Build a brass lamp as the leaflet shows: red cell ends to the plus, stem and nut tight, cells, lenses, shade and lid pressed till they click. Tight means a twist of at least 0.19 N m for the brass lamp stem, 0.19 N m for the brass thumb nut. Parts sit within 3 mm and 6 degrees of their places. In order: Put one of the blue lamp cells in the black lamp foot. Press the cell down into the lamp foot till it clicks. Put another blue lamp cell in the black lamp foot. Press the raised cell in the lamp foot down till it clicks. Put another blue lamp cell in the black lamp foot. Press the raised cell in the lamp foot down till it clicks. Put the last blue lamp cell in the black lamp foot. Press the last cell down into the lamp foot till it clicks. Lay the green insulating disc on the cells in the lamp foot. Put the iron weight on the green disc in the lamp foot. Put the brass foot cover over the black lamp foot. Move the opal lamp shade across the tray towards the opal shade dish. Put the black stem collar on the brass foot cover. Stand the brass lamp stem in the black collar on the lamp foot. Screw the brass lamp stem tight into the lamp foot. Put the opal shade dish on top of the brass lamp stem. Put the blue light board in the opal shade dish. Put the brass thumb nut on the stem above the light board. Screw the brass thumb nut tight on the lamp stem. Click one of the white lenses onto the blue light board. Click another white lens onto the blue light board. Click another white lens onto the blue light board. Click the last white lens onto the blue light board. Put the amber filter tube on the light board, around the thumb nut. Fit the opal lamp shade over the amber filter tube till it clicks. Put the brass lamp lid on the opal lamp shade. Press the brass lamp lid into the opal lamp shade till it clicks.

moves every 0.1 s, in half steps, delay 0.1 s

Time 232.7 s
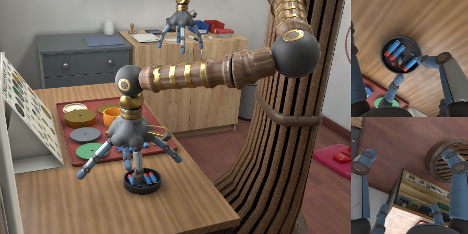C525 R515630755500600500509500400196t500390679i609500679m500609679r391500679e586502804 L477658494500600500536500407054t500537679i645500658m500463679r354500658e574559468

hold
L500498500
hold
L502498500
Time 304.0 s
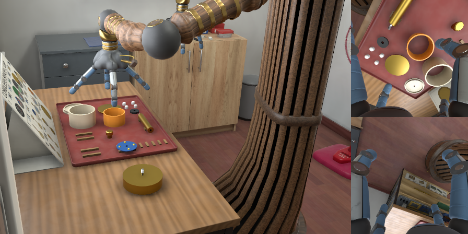C525 R515630755500600500509500400196t500390679i609500679m500609679r391500679e586502804 L447643611499600499523500403159t500592679i646500658m500413679r354500657e496565519

L570508542500560498500t500492500m500511500e488498518
L568522538500556498500t500492500m500511500e488500520
L554540530500550500500t500492500m500511500e492508520
L538556522500544500500t500492500m500512500
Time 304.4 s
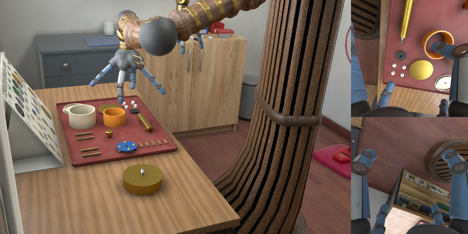C525 R515630755500600500509500400196t500390679i609500679m500609679r391500679e586502804 L462646621500600500477500403136t500582679i646500658m500426679r354500657e494564522

L522558510500526498500t500492500m500512500
L508546502t500492500m500512500
L504524498t500490500m500513500
Lt500489500m500513500
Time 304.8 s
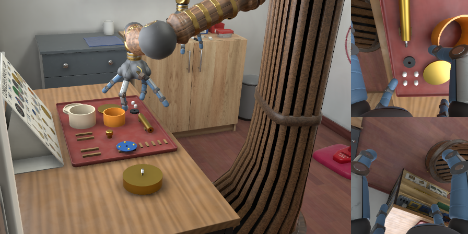C525 R515630755500600500509500400196t500390679i609500679m500609679r391500679e586502804 L467658624500600499457500410111t500571679i646500658m500441679r354500657e494568526

L502498498t500488500m500513496
Lt500488500m500506499
Lt500487500m500504497
Lt500487497m500502498
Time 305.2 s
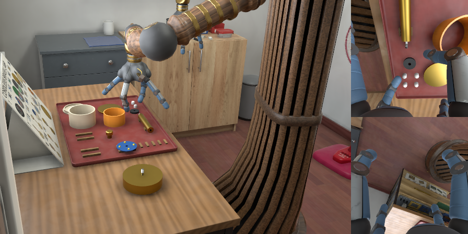C525 R515630755500600500509500400196t500390679i609500679m500609679r391500679e586502804 L467659624500600500457500410082t500557679i646500658m500455677r354500657e494569525

Lt500497499m500506497r501500501
Lt500493498i495500504m500514494r505500504
Lt500496499i500499500m500502499r501500500
Lt500490497i496500503m500505498r504500503
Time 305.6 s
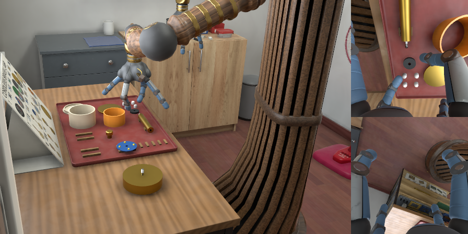C525 R515630755500600500509500400196t500390679i609500679m500609679r391500679e586502804 L467659624500600500457500410064t500546678i645500658m500462674r355500659e494569525

Lt500497494i503500498m500497496r497500497
Lt500498494m500499495
Lt500500495m500499495
Lt500496493m500501495
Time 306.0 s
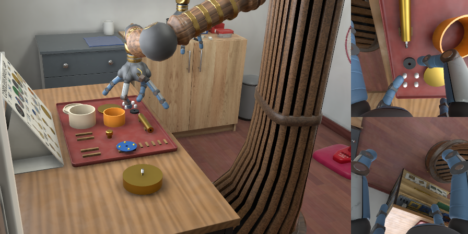C525 R515630755500600500509500400196t500390679i609500679m500609679r391500679e586502804 L467659624500600500457500410055t500539671i646500658m500464669r356500658e494569525

Lt500494496i499500501m500504498r500500501
Lt500491496i495500504m500512495r503500503
Lt500500499i499500500m500500499r500500501
Lt500499497i500500499m500502497r501500501
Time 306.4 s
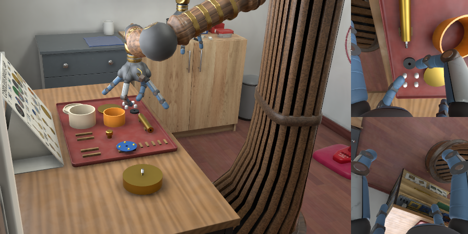C525 R515630755500600500509500400196t500390679i609500679m500609679r391500679e586502804 L467659624500600500457500410040t500531665i643500660m500471663r356500659e494569525

Lt500504501i503500497m500494501r495500496
Lt500501499m500497500r497500497
hold
Lr498500498
hold
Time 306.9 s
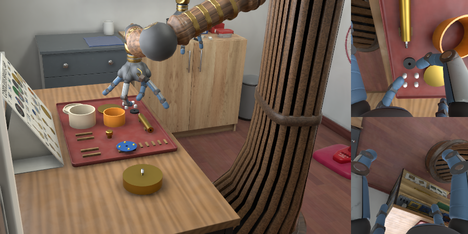C525 R515630755500600500509500400196t500390679i609500679m500609679r391500679e586502804 L467659624500600500457500410047t500533663i646500657m500467663r357500660e494569525

hold
L500520500502494500500
L500538500502490502500
L502542498500492502500
L502536498
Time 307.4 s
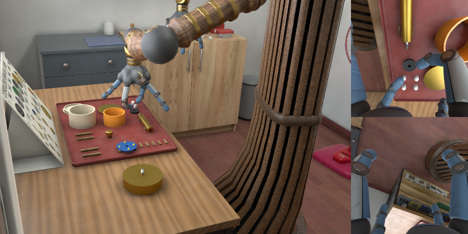C525 R515630755500600500509500400196t500390679i609500679m500609679r391500679e586502804 L467663625500600500461500408047t500533663i646500657m500466663r356500659e495572526

L502522500
hold
L502498498
Lt500498500m500503500r498500498
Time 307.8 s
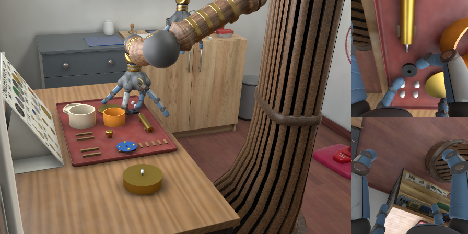C525 R515630755500600500509500400196t500390679i609500679m500609679r391500679e586502804 L467668625500600500462500407047t500533663i646500657m500466663r356500659e496575527

Lt500493500m500509500
Lt500495500m500505500
Lt500500499i498500502m500503498r499500499
Lt500497500i501500500m500502500r497500497
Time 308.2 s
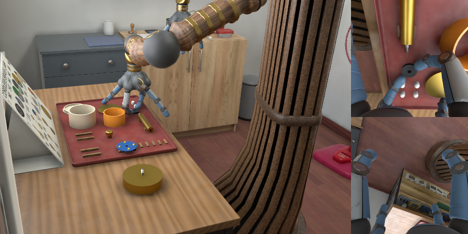C525 R515630755500600500509500400196t500390679i609500679m500609679r391500679e586502804 L467668625499600500462500407036t500528663i646500657m500472663r357500660e496575527

Lt500495500i501500500m500505500
Lm500504501
Lt500500499m500501499
Lt500498498i497500502m500504497r499500499
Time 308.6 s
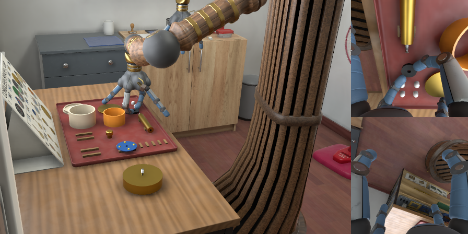C525 R515630755500600500509500400196t500390679i609500679m500609679r391500679e586502804 L467668625499600500462500407031t500525663i646500657m500474664r358500661e496575527

Li493500506m500505496r503500502
Lt500497498i492500506m500505497r506500505
Li492500506r506500505
Li492500506r506500504
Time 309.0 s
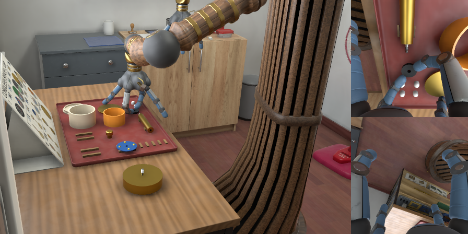C525 R515630755500600500509500400196t500390679i609500679m500609679r391500679e586502804 L467668625499600500462500407031t500526663i639500663m500475662r361500664e496575527

L504500498500500498500i492500505r505500504
Li492500505r505500504
L502498498i492500505r507500505
L500492498i493500504r504500503
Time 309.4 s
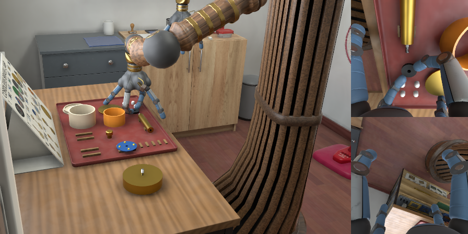C525 R515630755500600500509500400196t500390679i609500679m500609679r391500679e586502804 L467668625499600500462500407031t500526663i629500670m500475662r364500666e496575527

L502472498i493500504r503500502
L502448494e490472492
L504430474500492500500t500497499i498500501m500504498e496462472
L510424452500482498500i502500499m500503498
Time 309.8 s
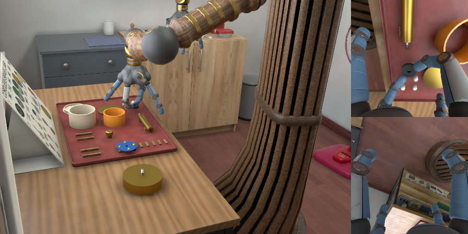C525 R515630755500600500509500400196t500390679i609500679m500609679r391500679e586502804 L467660624499600500463500407031t500526663i622500674m500475662r368500669e495572525

L512442424500476498500t500498499i505500497
L514468402500472500500i505500497r499500499
L514486392500470500500t500497498m500504498e562492416
L516498390500470498500i500500501m500505498r501500501e568492420
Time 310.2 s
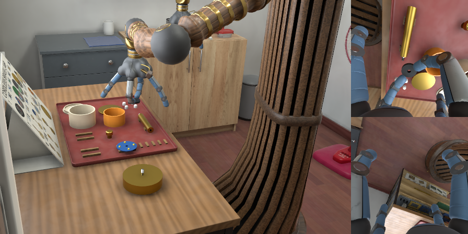C525 R515630755500600500509500400196t500390679i609500679m500609679r391500679e586502804 L469649606499600501482500402031t500526663i626500671m500475662r368500669e503567510

L516502392500470498500i497500502r504500503e572494424
L516502392500470498500t500496498i496500503m500505497r504500502
L516502392498470498500r500500499
L516500392498470500500t500497498i498500501r500500499
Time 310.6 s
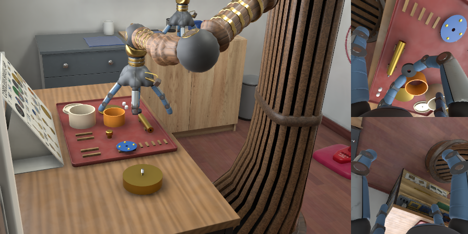C525 R515630755500600500509500400196t500390679i609500679m500609679r391500679e586502804 L473650582500600501505501400031t500525663i624500673m500475663r372500671e520565492

L516500392498470500500t500498498i502500499m500503498r503500501
L516502392500472498500i505500497r502500501e582486450
L516502392500472498500i506500496r499500500e582484454
L516502392498470500500t500498499i505500497r497500498e582486460
